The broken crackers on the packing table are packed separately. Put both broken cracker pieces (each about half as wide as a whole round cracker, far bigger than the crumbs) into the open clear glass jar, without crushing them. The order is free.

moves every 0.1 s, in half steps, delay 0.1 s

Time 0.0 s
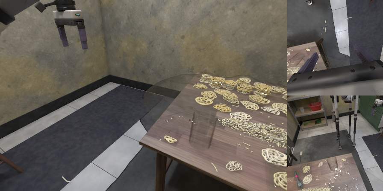C529 R431531409500600500414500552110e485472337

hold
R511508498500504500500e509514496
R527522494500512500500e523536491
R547540487500520500500e539564483
R567556481500528500460e543570468
R579566480500534500460e538554452
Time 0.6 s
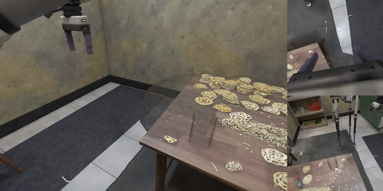C529 R440539407500600500422500563096e492484333

R582572482500536500464
R581572484500536500500
R582570482500536500500
R581570481500536500500
R578570483500536500500
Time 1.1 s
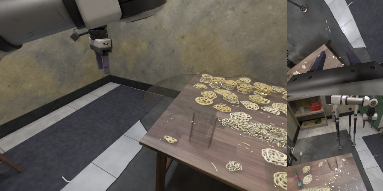C529 R463558402499600500448500585060e499493319

R576570484501536497500
R579570480501536497500
R579570480500536500500
R578570483500536500500
R577572481500536500500
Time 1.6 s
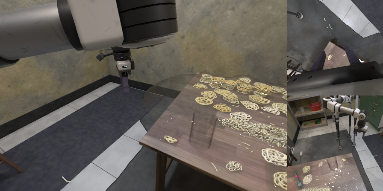C529 R482576398500600500476500597060e501500312

R576576480502536499500
R580576479502536499500
R582572482500536500500
R581570484500536500500
R577570481499536498500
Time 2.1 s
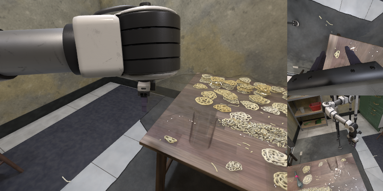C529 R503596393499600500510500599060e503511306

R573572479501536497500
R569576480502536499500
R566576479500534500500
R562574484500532500500
R550562488501526497500
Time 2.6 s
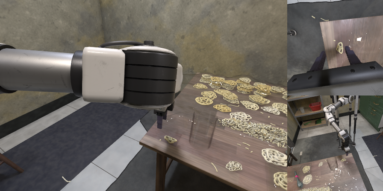C529 R524618387499600500545501589060e502526307

R532546490501520497500
R515526494
R506512498500504500500
hold
hold
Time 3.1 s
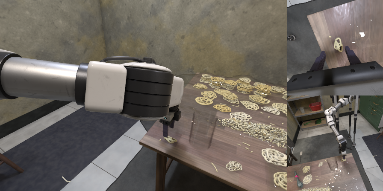C529 R529625386500600500554500584060e501530308

hold
hold
R508514504500498500500
R514530507
R516544506500498500500
R514550503502498499497
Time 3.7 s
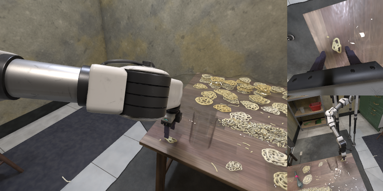C529 R531630387500600500552501585060e500533311

R507544500502498499509
R502536499
R500528500
R499524503500500500497
R499514503
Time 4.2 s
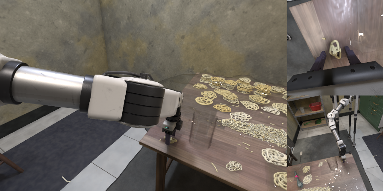C529 R532640387500600500552500586059e498539314

hold
hold
R499500498500500500497
hold
R502500499500500500497
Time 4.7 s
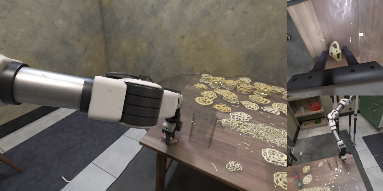C529 R532641387500600500552500586051e498540315

hold
R500500500500500500497
hold
R500500500500500500497
hold
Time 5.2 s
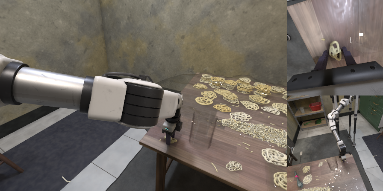C529 R532640387500600500552500586042e498540315

R500500500500500500497
hold
hold
hold
hold
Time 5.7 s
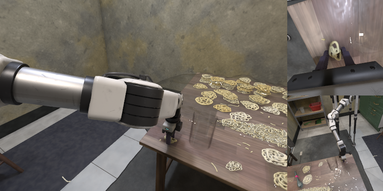C529 R532640387500600500552500586040e498540315

hold
hold
R498480501
R497456502
R500432500499496498500
R501416497499490498500
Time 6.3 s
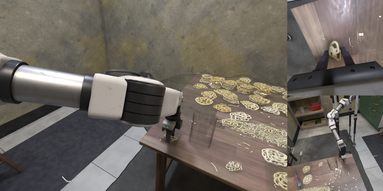C529 R532634388500600500551500586040e500534312

R502406496499486498500
R504402499499486498500
R513404498499484498500e508452483
R524408496499484498500
R546416493499484498500
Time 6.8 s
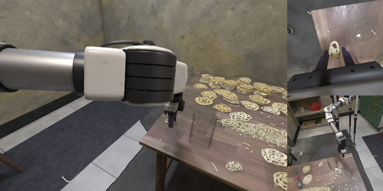C529 R533611387502600500541499591040e502522307

R566424491499484498500
R587448489499484498500
R597472487499486498500
R594490489499486498500
R585500493499486498500
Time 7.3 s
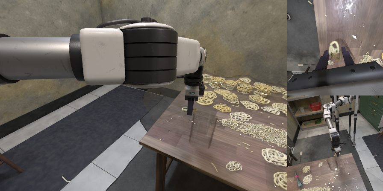C529 R552594384504600499527500596040e502516310

R567502495499490498500
R547502497499494498500
R524502500
hold
R502500499501500497500
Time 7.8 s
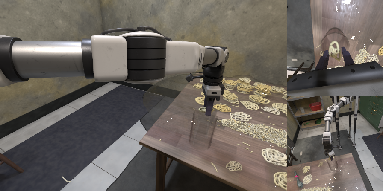C529 R567594383504600499519500598040e500520323

hold
R500500500
R500504500
R500522500
R499542498
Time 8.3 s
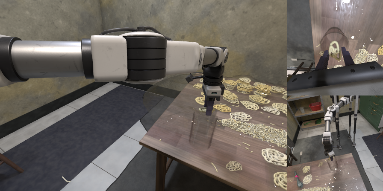C529 R568595383505600499519500598040e500521322

R497562502
R498572504
R499572503
R503568501
R503556501
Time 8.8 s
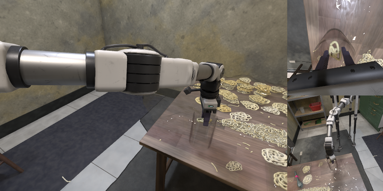C529 R567610384505600499519500598040e498529327

R502540499500500500505
R502520499
hold
hold
hold
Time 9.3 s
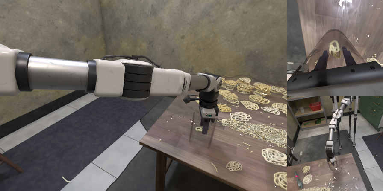C529 R568619383505600499519500598045e495535333

hold
R500480500
R503456501
R502430499
R498414497
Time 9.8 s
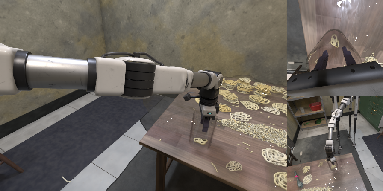C529 R568615384505600499519500598045e496532330

R503406486499500498500
R508410476499498496520
R516436448499492491500
R524466421497488485500
R525496405498486482500
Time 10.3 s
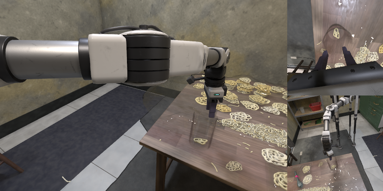C529 R570593378510600499517500599045e502518315

R523518407498486482500
R520544416498486482500
R519566429498486482500
R520586448499486481500
R520594465499488481500
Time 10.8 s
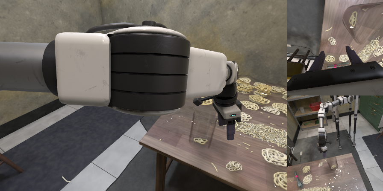C529 R576600355527596499504500600065e502517291

R522590483500488483500
R524580496501488484500
R523560501501490487500
R518540502500494490500
R512520499
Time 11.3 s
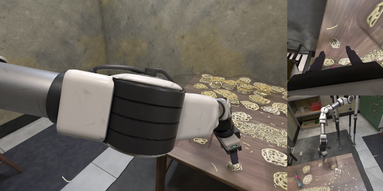C529 R583623350541591503492500600065e501530291

hold
hold
hold
R508512502500494500500
R517528500500488500500
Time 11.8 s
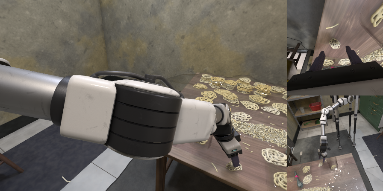C529 R584625350542590504491500600065e501531291

R521542503500484500500
R522546504500482500497
R519542504500486500509
R516534501
R515526504500498500497
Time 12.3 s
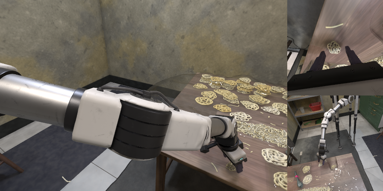C529 R589636351541591509478500598062e499540298

R514522503500500500500
R508516502
hold
hold
R500498500500500500497
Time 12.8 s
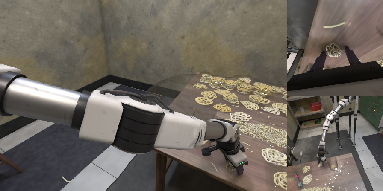C529 R591640351541591509478500598059e497545306

hold
R500500500500500500497
hold
R500500500500500500497
hold
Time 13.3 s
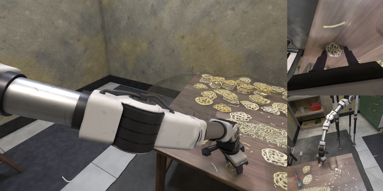C529 R591640351541591509478500597050e497545306

R500500500500500500497
hold
R500500500500500500497
hold
R500500500500500500497
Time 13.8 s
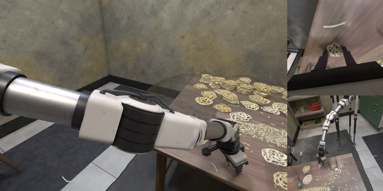C529 R591639351541591509478500597044e497545306

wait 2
R494484499500500500496
R487464499500500500509
R481436504499500506500
R476420511498500511500
R478410517497500514500
R480410524497500517500
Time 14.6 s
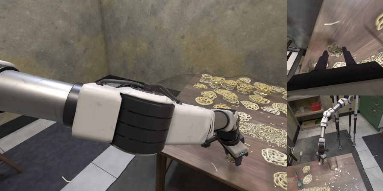C529 R588627352538592509478500597044e500535297

R476410533496500519500
R472412541496500519500
R469416547495500518500
R470420555495500518500
R469430565495500518500
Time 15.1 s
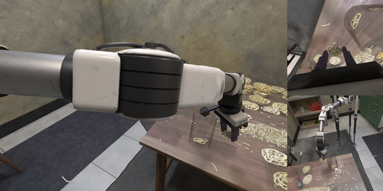C529 R581604361524597505478500597044e503521300

R466440571497500517500
R461460575497500517500
R461480568497500514500
R468498553498500511500
R476502533497500507500
